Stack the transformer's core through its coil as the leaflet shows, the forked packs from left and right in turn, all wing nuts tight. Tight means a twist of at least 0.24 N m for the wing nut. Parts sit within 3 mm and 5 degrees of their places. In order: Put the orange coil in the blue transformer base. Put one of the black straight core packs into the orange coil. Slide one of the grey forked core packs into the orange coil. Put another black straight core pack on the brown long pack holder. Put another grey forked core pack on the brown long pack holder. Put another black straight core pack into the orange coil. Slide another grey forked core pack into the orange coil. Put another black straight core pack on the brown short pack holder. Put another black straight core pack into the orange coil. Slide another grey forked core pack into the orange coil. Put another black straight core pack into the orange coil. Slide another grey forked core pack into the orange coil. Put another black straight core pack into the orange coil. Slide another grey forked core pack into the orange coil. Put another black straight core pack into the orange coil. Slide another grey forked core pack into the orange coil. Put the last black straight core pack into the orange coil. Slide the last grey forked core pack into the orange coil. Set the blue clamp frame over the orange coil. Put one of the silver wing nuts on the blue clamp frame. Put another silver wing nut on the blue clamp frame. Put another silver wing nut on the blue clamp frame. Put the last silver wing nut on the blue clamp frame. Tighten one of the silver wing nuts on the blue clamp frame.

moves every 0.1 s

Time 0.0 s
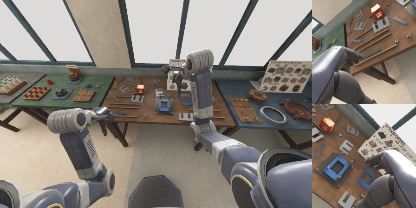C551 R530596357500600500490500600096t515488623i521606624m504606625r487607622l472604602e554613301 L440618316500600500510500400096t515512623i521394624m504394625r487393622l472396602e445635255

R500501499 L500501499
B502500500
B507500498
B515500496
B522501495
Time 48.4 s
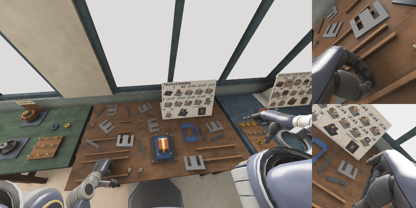C550 R616603305500600500481500598072t515488623i515605624m506543574r490540566l479539560e599614242 L433676277500600500509500400006t515465624i523444625m506443625r490460563l478461557e460605181

Lt501495499i500502499m500502499
L499504499t501494498i500502499m500503499l501499499
Lt501492498i500503499r500499499
Lt501492497m499504498l500500499
L500504500t501491497i500502499r500500498l500500499
Lt501489497i500503499m499505498l500500499
Lt501488496m500505498
Lt502487496i499504499r500499499l500500499
Lt502486495m500506497
L499500500
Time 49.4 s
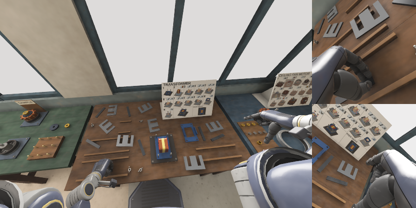C550 R616603305500600500481500598072t515488623i515605624m506543574r490540566l479539560e600614242 L434676277500600500509500400004t515464624i523446624m506443625r490459560l478460555e460605181

L499499500t502484494i499505498m499507497r499500499
L499497500
R499502499 L499495499t503483493i499506497m499509495l500500499
L499494499t503482493i499507497m500510495
L499494500t503481492r500499499l501499499
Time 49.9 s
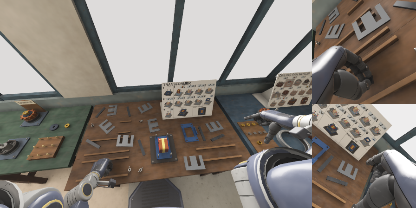C550 R616603305500600500481500598072t515488623i515605624m506543574r490540566l479539560e600614242 L434672276500600500509500400000t514459622i524444625m505449622r490459560l478460554e461604181

L499496500i498510496
Lt503484492i497511495r500499499l501499499
L500502500t503483492i497512495m500504498r500500499l500500499
Lt504483492
Lt504482491i497514494m499505497r500500499l500500499
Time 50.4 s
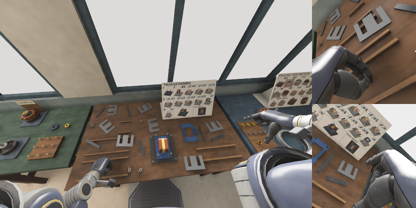C550 R616603305500600500481500598072t515488623i515605624m506543574r490540566l479539560e600614242 L434670276500600500509500400000t514457621i524442625m506450622r490458558l478459553e461604180

Lt504481491
Lt504480490i497515494m499506497r500499499
Lt504479490m500506497
Lt504478489i498516493l500500499
Lt504478488i497517492m500506496r500500499
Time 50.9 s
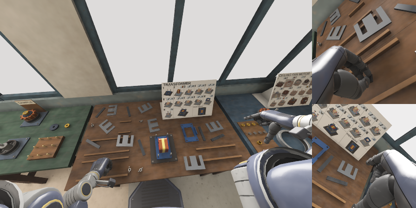C550 R616603305500600500481500598072t515488623i515605624m506543574r490540566l479539560e600614242 L434670277500600500509500400000t515457621i524442626m506450621r490457557l478459552e461604180

Lt504477487m500507496
Ll500499499
Li498518492m499507496
Lr500499499
hold
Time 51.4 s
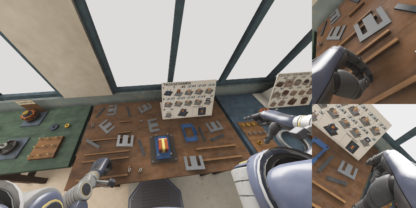C550 R616603305500600500481500598072t515488623i515605624m506543574r490540566l479539560e600614242 L434670276500600500509500400000t516456621i524441626m505451621r490457556l478458551e461604180

L499504499
L499507499
L499508500
L499508500
L499509500t503481490i496515494m500508497
